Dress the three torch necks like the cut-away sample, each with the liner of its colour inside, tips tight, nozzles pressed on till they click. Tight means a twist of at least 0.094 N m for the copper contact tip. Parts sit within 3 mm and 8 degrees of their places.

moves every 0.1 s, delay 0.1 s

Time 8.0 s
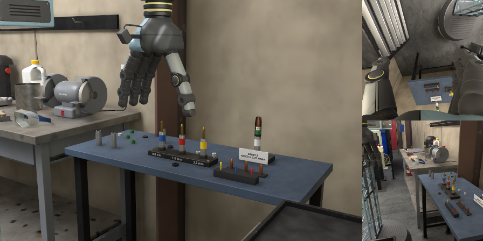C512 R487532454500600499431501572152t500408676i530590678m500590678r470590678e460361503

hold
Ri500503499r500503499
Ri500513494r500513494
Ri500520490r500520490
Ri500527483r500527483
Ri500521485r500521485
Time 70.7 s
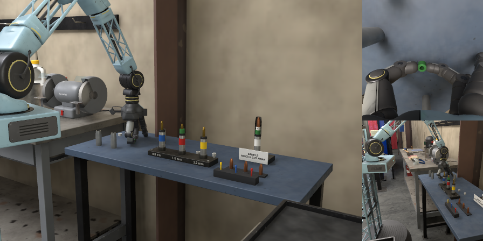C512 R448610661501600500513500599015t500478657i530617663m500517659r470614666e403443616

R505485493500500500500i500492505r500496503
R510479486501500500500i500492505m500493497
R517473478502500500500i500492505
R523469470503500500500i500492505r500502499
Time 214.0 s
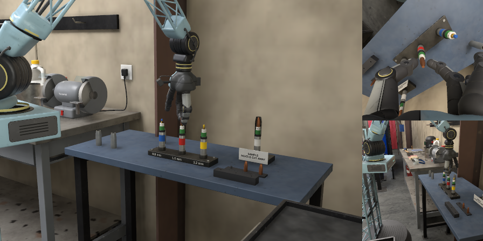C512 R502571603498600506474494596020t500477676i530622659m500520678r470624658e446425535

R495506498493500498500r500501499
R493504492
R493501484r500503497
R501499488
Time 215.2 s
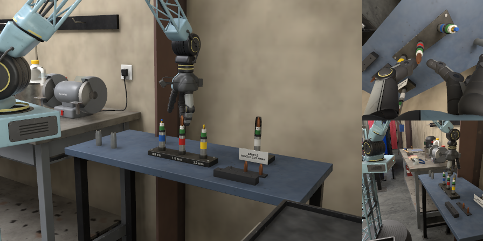C512 R503572607501600499473501596020t500476676i530625657m500520678r470622659e447427541

R476499500
R487500490
R502500474t500505499
R515500476t500502499
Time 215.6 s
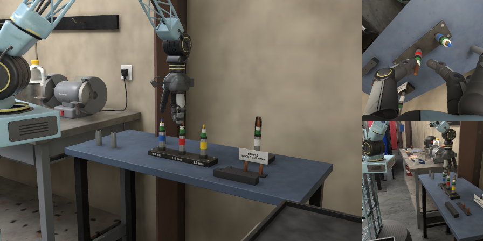C512 R497572604501600499473501596021t500476676i530625657m500520678r470622659e443424539

R519500493t500501500
R521500502
R525500500
R513500511t500499500m500494499
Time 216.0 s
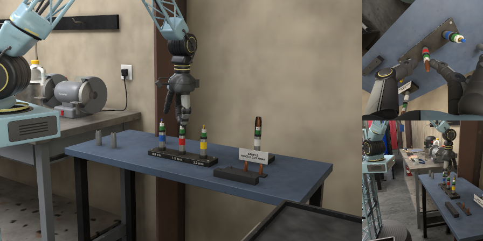C512 R504572600500600499473501596027t500477676i530625657m500527679r470622659e447426537

R498500528m500492498
R485500525
R481500506m500499500
R479499496m500501500
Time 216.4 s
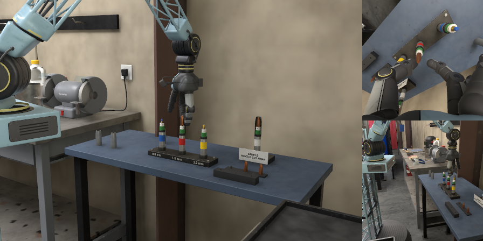C512 R503572607501600499473501596021t500476676i530625657m500520678r470622659e446426541

R477499500t500503499
R487500490
R502500473t500505499
R514500476
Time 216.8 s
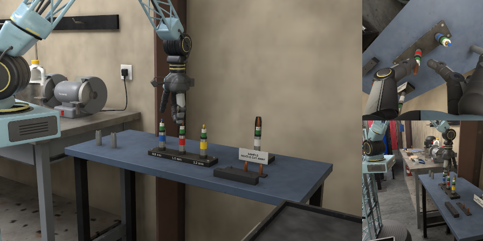C512 R498572602501600499473501596021t500476676i530625657m500521678r470622659e443423539

R518500493t500501500
R521501502
R525500500t500499500m500497500
R513500511m500494499
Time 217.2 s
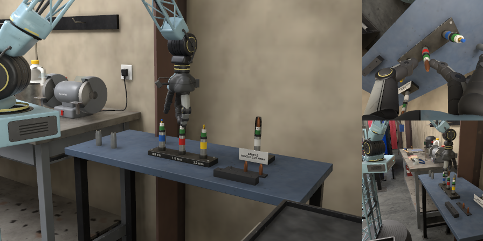C512 R504572600500600499473501596027t500477676i530625657m500527679r470622659e446426538

R498500527m500491498
R485500525m500497499
R482500506e493495501
R479500497m500501500
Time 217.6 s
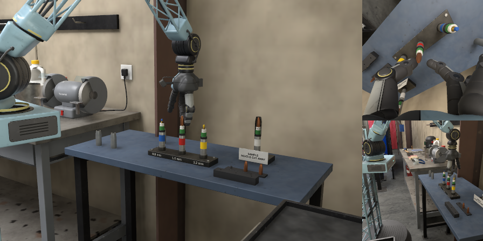C512 R503572607501600499473501596021t500475676i530625657m500520678r470622659e446426541

R476500499
R487499490t500504499
R502500474
R515500476
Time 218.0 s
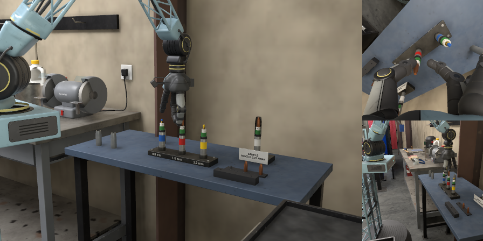C512 R497572604501600499473501596022t500476676i530625657m500521678r470622659e443424539

R518500493t500501500
R521500502
R525500500
R513500511m500494499
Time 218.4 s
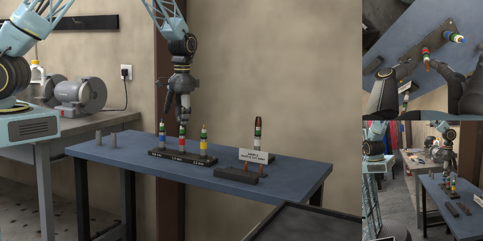C512 R505572600500600500473501596027t500477676i530625657m500527679r470622659e447426537

R497500528t500499500m500491498
R485500525m500496499
R482500506m500499500
R479499496m500501500
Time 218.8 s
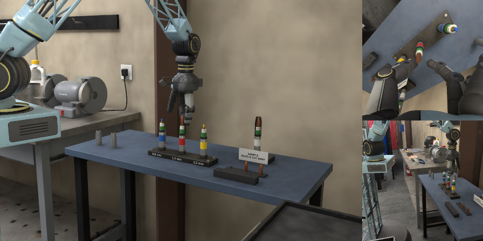C512 R503572607501600499473501596021t500476676i530625657m500520678r470622659e446426541

R477499501t500502500
R488500499t500504499
R504500489
R510500486t500505499
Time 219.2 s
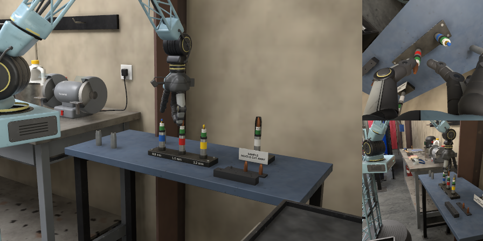C512 R497572605501600499473501596022t500475676i530625657m500521678r470622659e444424541

R505500492t500502500
R500500499t500500501
Rt500499500
hold
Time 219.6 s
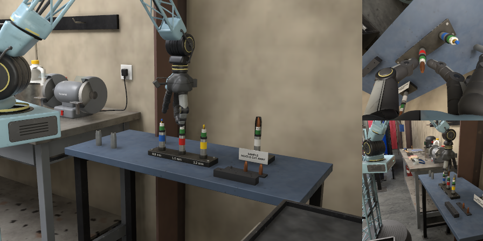C512 R499572603500600499473501596020t500477676i530625657m500521678r470622659e444424539

R500500495
R498500487
R501500486
R509499496
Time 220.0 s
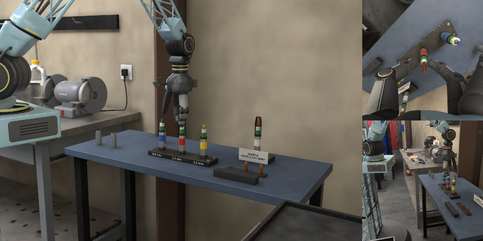C512 R499572599501600500473501596021t500477676i530625657m500522678r470622659e443423538

R517500503
R524500500500501500500
R520500504m500494499
R505501521m500491498
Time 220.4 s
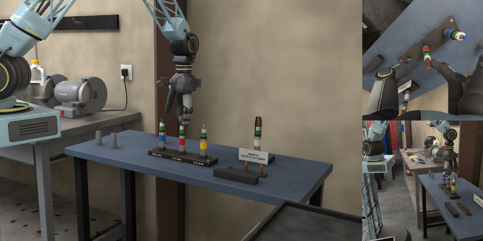C512 R505572600500600500474500596027t500477676i530625657m500527679r470622659e447426538

R490501528e503504513
R483500515m500499500
R481499498m500501500
R476499500
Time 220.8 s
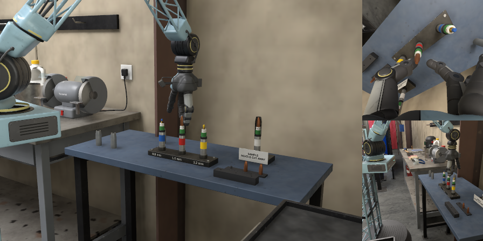C512 R502572606500600499474501597022t500475676i530625657m500520678r470622659e446426541

R481499497
R494500480t500504499
R510500472t500505499
R517500485t500502500
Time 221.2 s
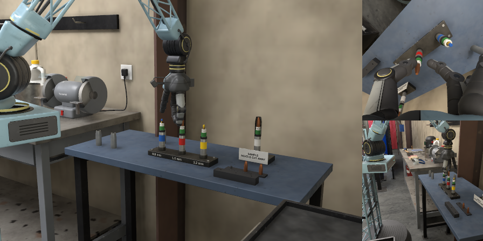C512 R499572600501600500474501597021t500476676i530625657m500521678r470622659e443424538

R520500500
R524500500
R520500503m500495499
R505500521t500499500m500492498
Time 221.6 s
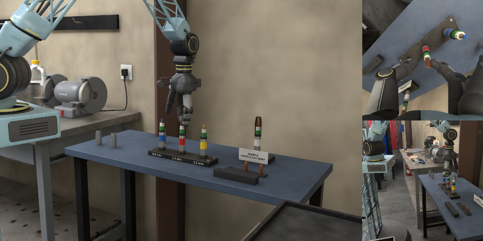C512 R506572600500600500474500597024t500477676i530625657m500525679r470622659e447427537

R490500529m500493499
R482500515m500499500
R480500499
R476500499t500501500
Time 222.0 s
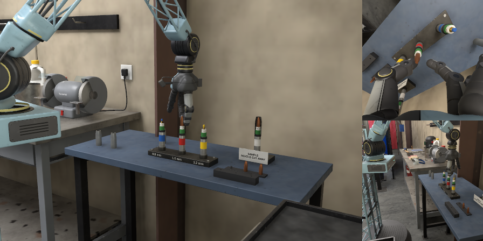C512 R503572606500600499474501597022t500475676i530625657m500520678r470622659e446426541

R481500497t500503499m500501500
R495500480t500505499
R510499472
R516499485t500501500
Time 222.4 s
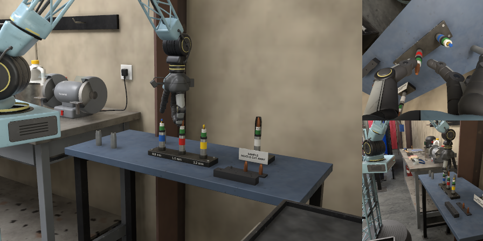C512 R498572601501600499474501597021t500476676i530625657m500521678r470622659e443423538

R519500500
R525501500
R521500503m500495499
R505500521m500492498
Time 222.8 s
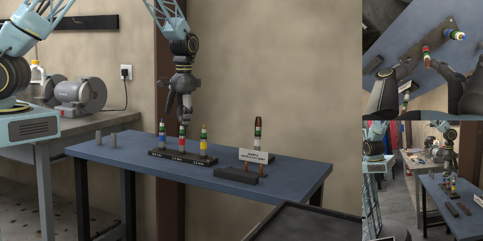C512 R506572600500600500474500596026t500477676i530625657m500527679r470622659e447427538

R489500529e503503513
R483500516m500499500e496497506
R481500498m500501500
R476500499
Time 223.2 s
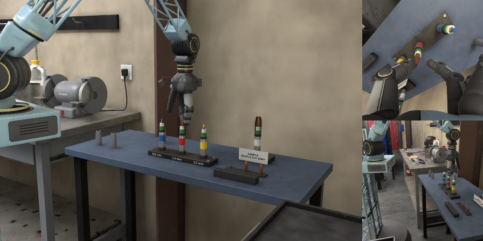C512 R503572606500600499474501597021t500475676i530625657m500520678r470622659e446426541

R480499497t500502499
R494499480
R510499472t500504498
R517500484t500502499
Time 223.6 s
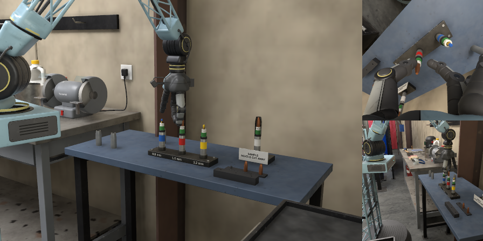C512 R498572601501600499474501597022t500476676i530625657m500521678r470622659e443423538

R520501500
R525501501t500500501
R520500504m500494499
R505500521m500491498
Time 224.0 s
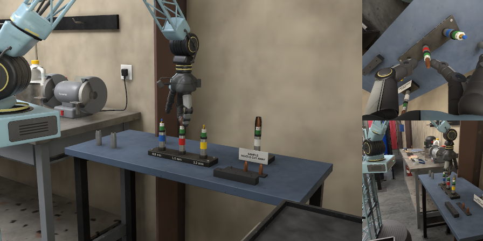C512 R506572600500600500474500596027t500477676i530625657m500527679r470622659e447427537

R489499529
R483500516m500499500
R481500499m500501500
R476500499t500501499
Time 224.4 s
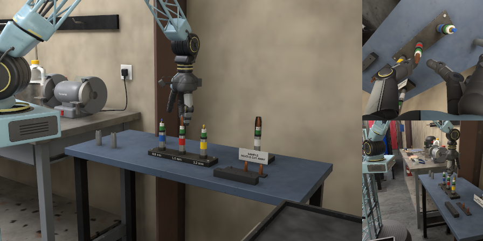C512 R503572606500600499474501597021t500475677i530625657m500520678r470623659e446426541

R481500496
R494500480t500505498
R510499472
R516499485t500502499
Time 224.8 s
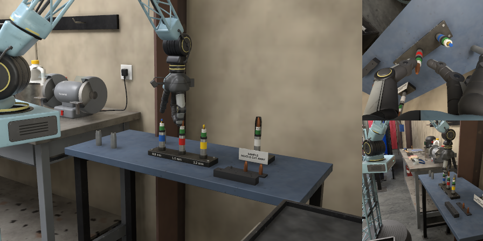C512 R498572601501600499474501597021t500476676i530625657m500521678r470623659e443423538

R519500500t500500501
R525501500t500500501
R517500500m500495499
R495500509m500492498
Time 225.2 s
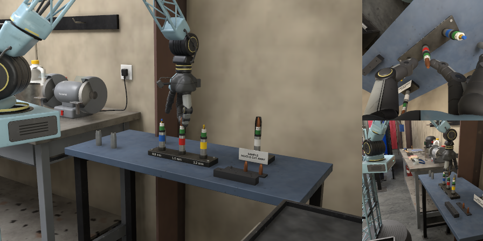C512 R506572600500600500474500596027t500477676i530625657m500527679r470623659e447426538

R481499517t500504500m500498499r500502498
Rt500506500m500501500
R497500502t500506499
Rt500503499m500497499
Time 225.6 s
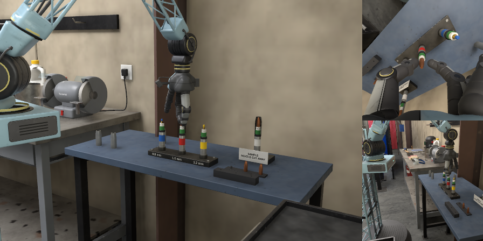C512 R501572604501600499474501597019t500480676i530625657m500523678r470622660e445425540

Rt500508496i500496504m500485495r500500499
Rt500516492i500493506m500473488r500497502
Rt500522489i500493506m500468484r500494505
Ri500492506r500495504
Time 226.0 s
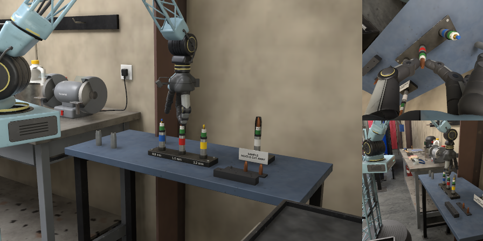C512 R502572603500600500474501597007t500483675i530620661m500514675r470616664e445425540

Rt500522490i500492506m500472486r500496503
Ri500492506r500496503
Ri500492505r500496503
Ri500492505
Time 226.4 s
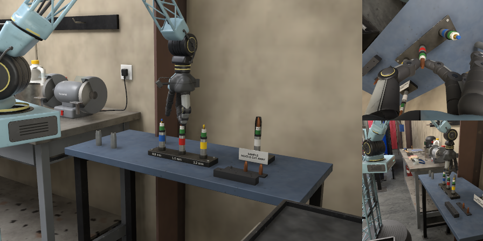C512 R502572603500600500474501597006t500484675i530611668m500514675r470611668e445425540

hold
Ri500494503r500499501
hold
R499499501500501500500i500495502
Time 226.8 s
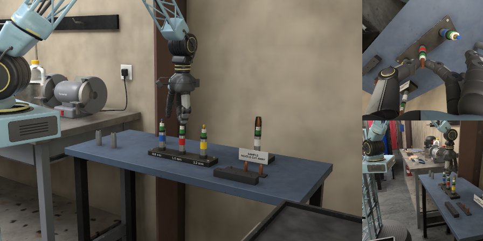C512 R502572603500600500474501597006t500484675i530601674m500514675r470607671e445425540

R499499501500505500500i500495502e501500499
R499499501500512500500i500495502
R500499501500520500500
R499499501500526500500
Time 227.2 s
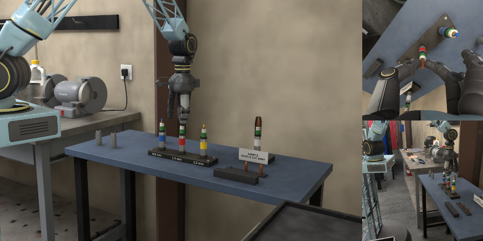C512 R502572603500600499494501600006t500484675i530595676m500513675r470607671e445425541

R499499501500529500500
R500500501500530500500
R500499501500530500500
R500499501500530500500
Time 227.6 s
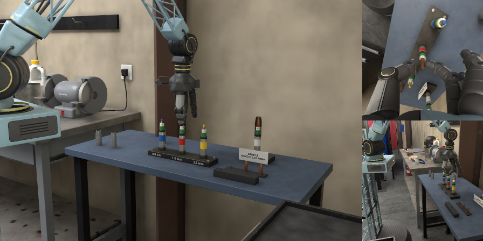C512 R502572603500600500530500595006t500484675i530595676m500513675r470606671e442424546

R500500501500528500500
R500499501500526500500
R500499501500524500500
R500500501500524500500
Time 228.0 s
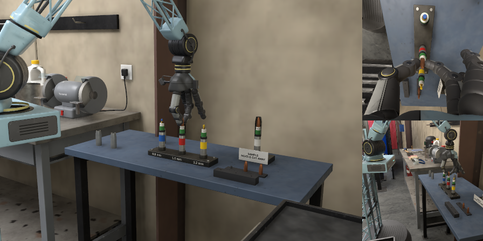C512 R502572603500600500565500576006t500484675i530595676m500514675r470606671e439423550

R500499501500523500500
R501499501500522500500
R501499501500521499500
R501499501500521499500
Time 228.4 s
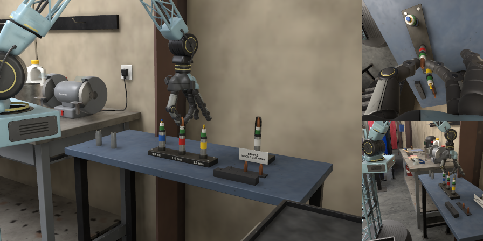C512 R502572603500600500583500555006t500484675i530595676m500513675r470606671e437422553

R500499502500521500500
R501500501500520500500e498500505
R501500501500520500500
R501499501500519500500
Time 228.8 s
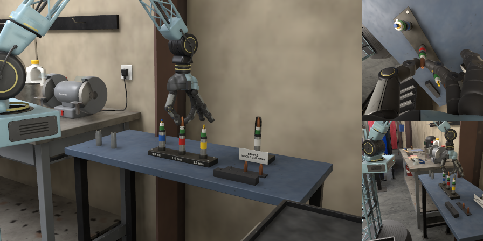C512 R502572603500600500595500530006t500484675i530595676m500513675r470606671e436422555

R501500501500515500500
R501500501500511500500
R500500500500497500500
hold
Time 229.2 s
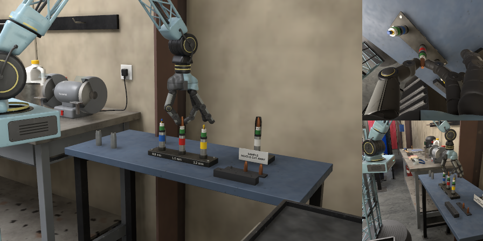C512 R502572603500600500598500522006t500484675i530595676m500513675r470606671e435422556

R500500500500496500500
hold
hold
R500500500500503500500
R500500500500506500500
